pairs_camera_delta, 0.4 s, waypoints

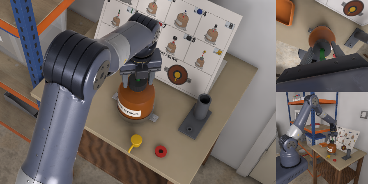R -1 -30 1233, -5 53 85, 99 -11 13, 61. Camera 1910, 6 -54 -84

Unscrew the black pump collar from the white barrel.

position x=+0 y=+0 z=+0 rotation rx=-2.8 ry=+27.1 rz=+43.4
